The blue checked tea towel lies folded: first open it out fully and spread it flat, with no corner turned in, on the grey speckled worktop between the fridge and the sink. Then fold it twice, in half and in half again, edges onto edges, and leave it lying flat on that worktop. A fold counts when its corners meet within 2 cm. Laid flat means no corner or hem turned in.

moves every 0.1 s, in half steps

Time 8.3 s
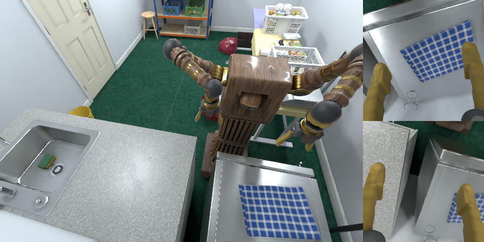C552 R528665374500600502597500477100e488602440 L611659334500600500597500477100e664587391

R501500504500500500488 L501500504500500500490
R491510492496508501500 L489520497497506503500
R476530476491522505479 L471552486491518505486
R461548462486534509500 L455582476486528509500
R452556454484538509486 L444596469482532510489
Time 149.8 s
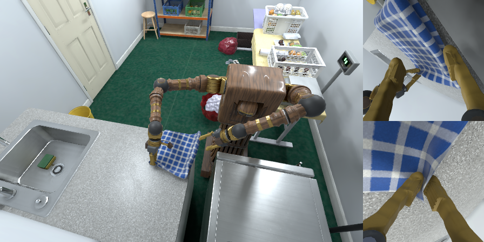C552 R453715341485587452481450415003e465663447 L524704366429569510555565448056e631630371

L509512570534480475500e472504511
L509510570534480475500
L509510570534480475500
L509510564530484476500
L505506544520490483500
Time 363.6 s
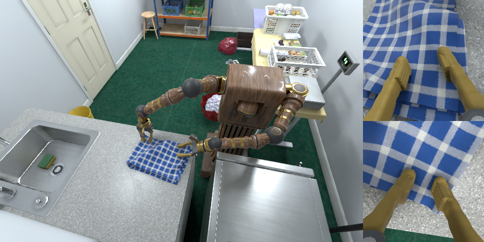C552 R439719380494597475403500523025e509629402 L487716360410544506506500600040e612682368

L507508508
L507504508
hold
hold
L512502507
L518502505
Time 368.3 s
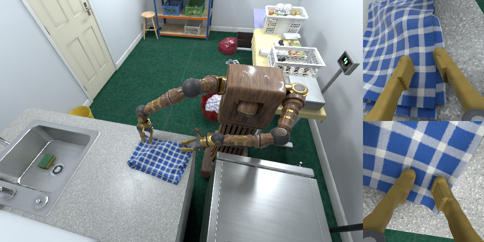C552 R439719380494597475403500523025e509629402 L492717367410543506516521596030e617679364

L515506508
L518506505
L522506504
L522506504
L522506504
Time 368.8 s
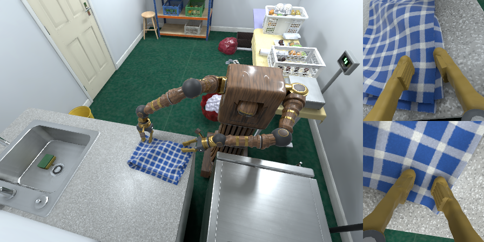C552 R439719380494597475403500523025e509629402 L494717366410543506516521596030e618679363

hold
hold
hold
hold
L509510510508494498500
L509514508518490497500
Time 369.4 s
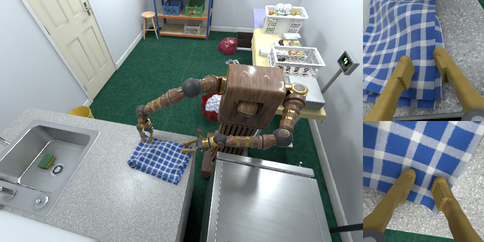C552 R439719380494597475403500523025e509629402 L495717366410543506515519597030e619680362

L509518508524486495500
R501502502500498500510 L507520508525486494500
R500488500498492499500 L505520511517490495500
R501470498494486500520 L505518511
R501454496492480500500
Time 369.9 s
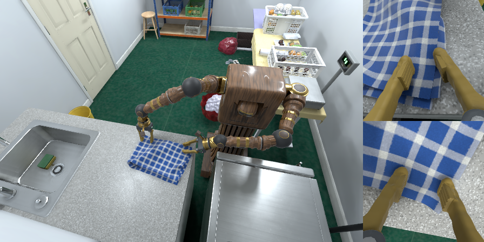C552 R439717380496596473402500518045e508628403 L495717365410543505508505600030e620682362

R502450493490476501509
R505462482489468499500
R508478470487462498509
R510490464486458496500
R512494463484456496510
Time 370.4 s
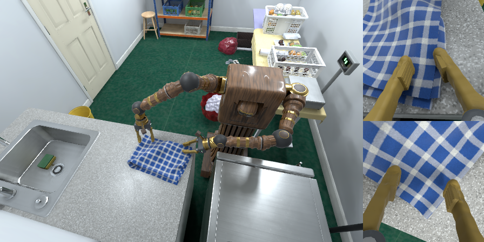C552 R440711374505594465400502492066e506625408 L495718365410543505508505600030e620682362

R512494463484454496500
R512494463484454496509
R514494462486454496500e458536500
R512496463486454496510
R514494462484454496500
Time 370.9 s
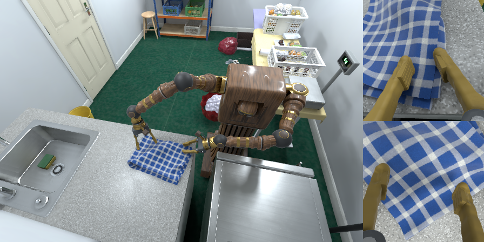C552 R443710366520589460409502459090e499627411 L495718365410543505508505600030e620682362

R512500465484456496500
R509522476489470497500
R505548490
R502556499
R499548502
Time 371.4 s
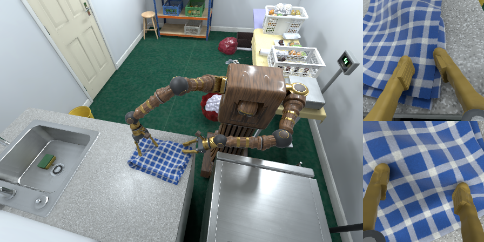C552 R445716361529586458417501444090e493633411 L495718365410543505508505600030e620682363

R489528505
R477514507
R469504507
R466502511
R466500511
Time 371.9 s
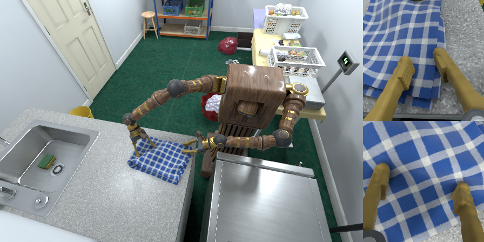C552 R440719362529586458417501445091e489638411 L495718365410543505508505600030e620682363

R468500510
R477500507
hold
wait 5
R501502502
hold
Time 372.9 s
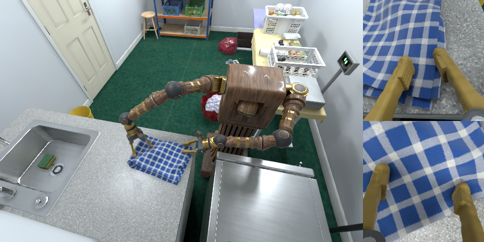C552 R436719363528586458417501445090e486641413 L495718365410543505508505600030e620682363

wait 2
R501504502
hold
R495504506
R492504507
R488504508
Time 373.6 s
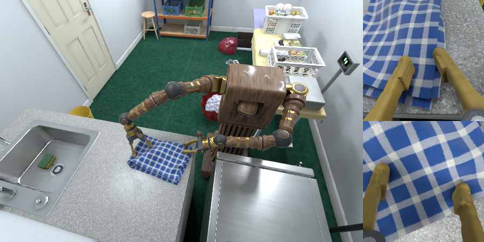C552 R435719363529586458417501445091e486642413 L495717365410543505508505600030e620682363

R486504509
R484504509
R485504511
R488504510
hold
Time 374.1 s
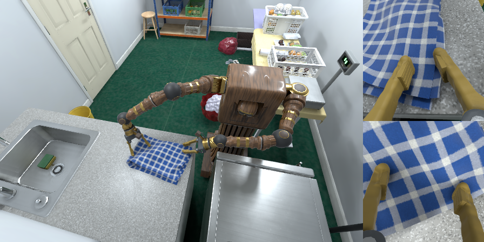C552 R432719364529586458417501445090e484645414 L495717365410543505508505600030e620682363

hold
hold
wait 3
L505484511499498496500
L509454508499498496521
L515434500499498498500
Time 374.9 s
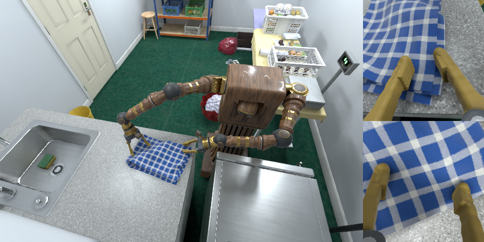C552 R432719364528586458417500445090e484645414 L495717365410544505508504600030e620680362

L526432488502498499538
R496504507 L531440480504496499500
R488504510 L532444475504496499523
R481504512 L532446475504496499500
R479504515 L531450478504496499500
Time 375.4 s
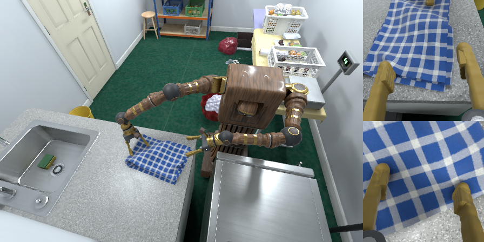C552 R430719364529586458417501444090e482647415 L500703360411545504506502600088e625671359

R481504514 L523464487
R481498514
R486474515
R489444520 L502498506500500500500
R495412531
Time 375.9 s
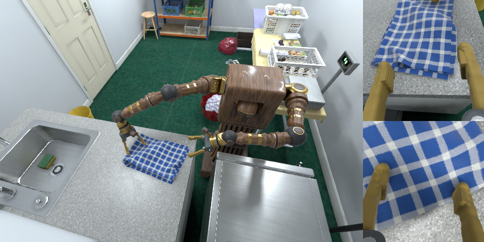C552 R425718366529586458417501445090e479649417 L503698357411545504505501600090e628669358

R498392542
R497386551
R497390551
R502422539
R505458524502498499500
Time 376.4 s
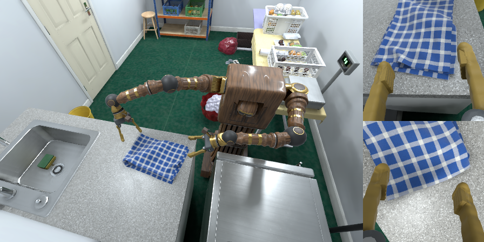C552 R423694375528586458417500445090e480639424 L503698357411545504505501600090e628669358

hold
hold
hold
hold
hold
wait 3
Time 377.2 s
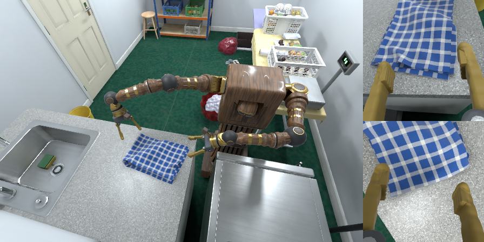C552 R423692376529587459417501444090e480639424 L503698357411545504505501600090e628669358

R511516476496512501490 L526484509500500500503
R515532445494522500480 L549470510500500500505
R518542421494530500500 L567458509
R518544415493532498489 L574456509500498500503
R515546414491534499500e514540450 L572456511
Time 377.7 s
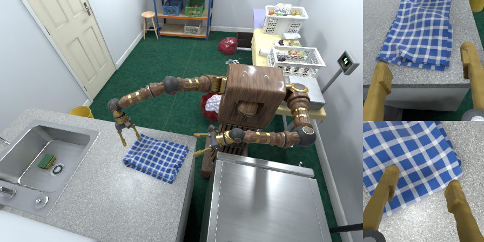C552 R425699364523585453410500456061e483639418 L512692357411545504505500600098e637664355

R516546416491534499489e513542452 L572456511
R516546416491534499500 L572456509
R515548418492532500500 L569458508
R510558438494524500500 L549472508
R507564462
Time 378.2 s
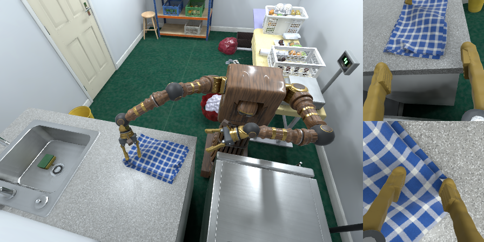C552 R427709346513582444403500477050e487643411 L526684357411544503504500600098e651659353

R502556487 L509496508
R502540499
R503524503
R504516505
hold
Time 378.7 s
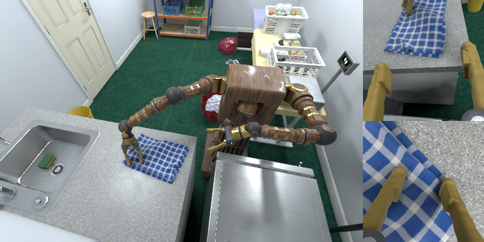C552 R427718343511582443402500480050e486648409 L527683358411545504504500600098e651659353

R503502510
R505470515
R502434529501500502510
R501410552
R496408576500500500516
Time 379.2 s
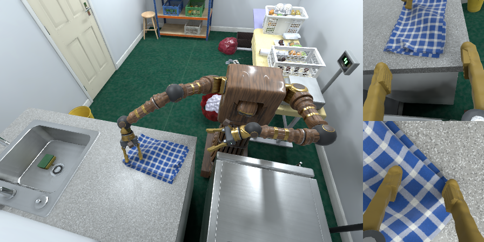C552 R427710347511582443402499480060e488642411 L526683358411545504504500600098e651659353

R492416590
R490420595502500499511
R490420597
R493422594
R496446568
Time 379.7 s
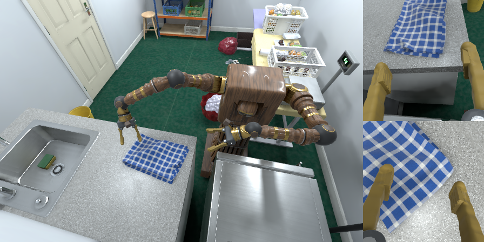C552 R424693365511582443402499480080e490628421 L527683358411545504504500600098e651659353

R497472539
R500490515
R502496506500500500500
hold
hold
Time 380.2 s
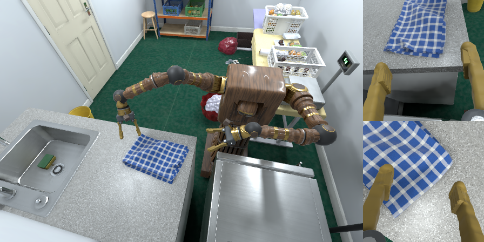C552 R424690370511582443402499480080e490626423 L527683358411545504504500600098e651659353

hold
R515528514500500500482e496514487 L471524515498502501485
R529556525500500500463 L441548520496502501467
R538580534 L416568528496504499500
R540586536500500500466 L410572528496502499467
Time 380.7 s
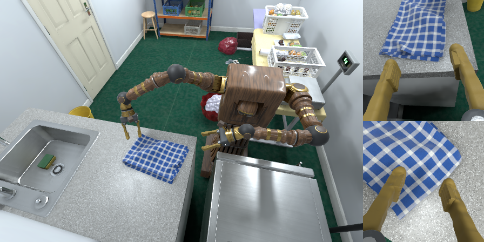C552 R427697373511581443402499480043e491624424 L519689359411545504506502600065e644662354

R543586537 L411574530496502501500
R542584535 L411574530496502501476
R529576527 L411574530494502502500
R515564516 L413574529494502502500
R505546509 L416572532
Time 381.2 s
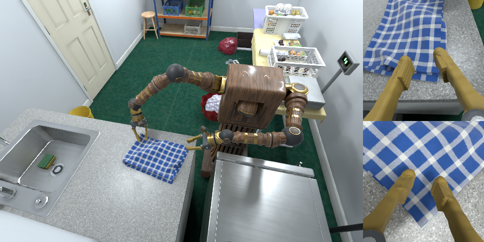C552 R434714378511581443402499480025e489625425 L499705363411545505508504600030e624672360

R501530504 L425568534
R501520504 L449552530
R503514503 L477538522
R503510503 L498528513
L505522509
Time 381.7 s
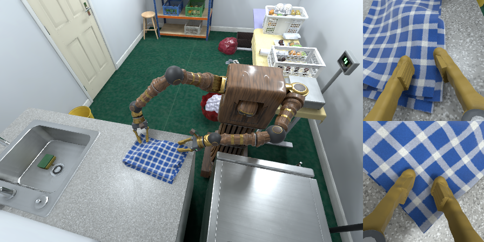C552 R434719378511581443402499480025e488627424 L488716367411544505509505599030e612679367

L505516511500500500500
hold
hold
hold
hold
L512506507
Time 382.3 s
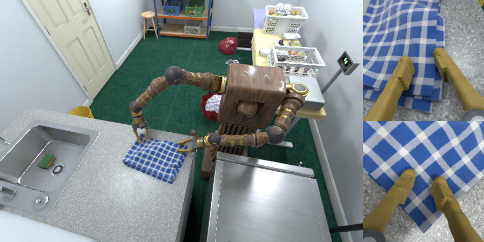C552 R434719378511581443402499480025e488628424 L488717367410544506509505599030e612680367

L518506503e511526495
L521506502e519528492
L525506499
L525506499
L525506499
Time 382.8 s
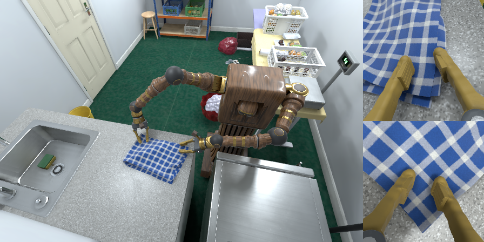C552 R434719378511581443402500480025e488628424 L491717366410543506509505599030e615682365

L521506502
hold
hold
hold
hold
R500480506
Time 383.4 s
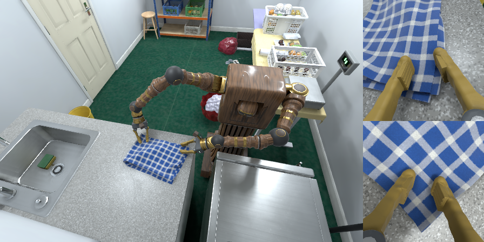C552 R434719378511581443402500480025e488628424 L492717365410543506509505599030e616682364

R502450506501500502525
R510422486
R522410464501498502540
R532408446500500500538e545480463
R534408439500500500540
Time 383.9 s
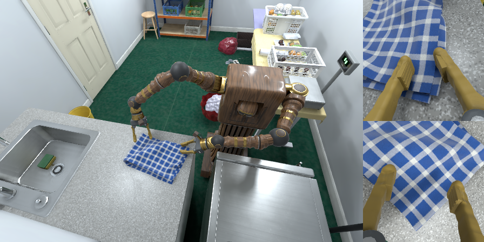C552 R437703372511582443402499480080e495621423 L492717365410543506509505599030e617681364

R536408439500500500525
R535414443
R525438459
hold
hold
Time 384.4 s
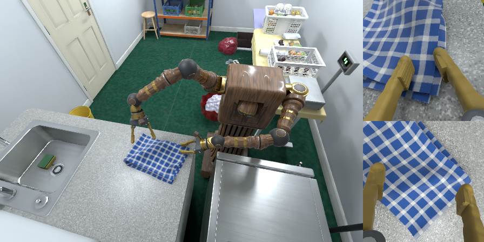C552 R443690363511582444402499480100e504615420 L492717365410543506509505599030e617681364

hold
hold
R484526488504494501488
R465550473509486501476 L507510508
R452572460513482502500 L507512508
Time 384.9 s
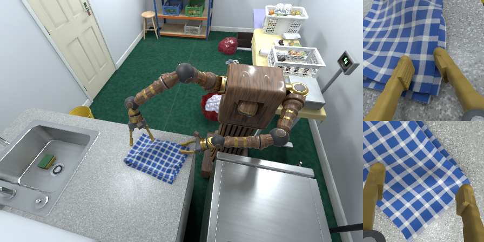C552 R439694360513584447403499475100e501619417 L492717365410543506509505599030e617681364

R447576458513480502464
R450578459513480502500
R453578462511480503500
R470582476507486504500
R487580491503494503500
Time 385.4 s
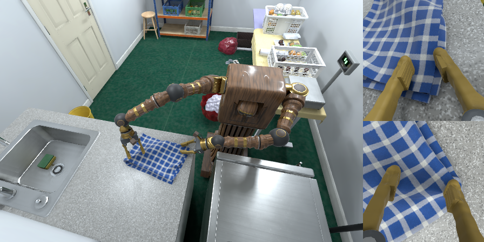C552 R430709352518588456407501463064e488643410 L492717365410543506509505599030e617682364

R498562501
R501540504
R503526503
R502520506
R495514506
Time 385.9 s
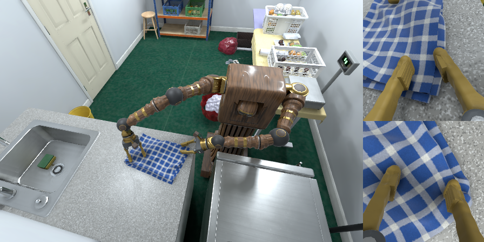C552 R429718351518588456407500462064e486648409 L492717365410543506509505599030e617682364

R490510507
R484510509
R482510510
R481510512
R481510514
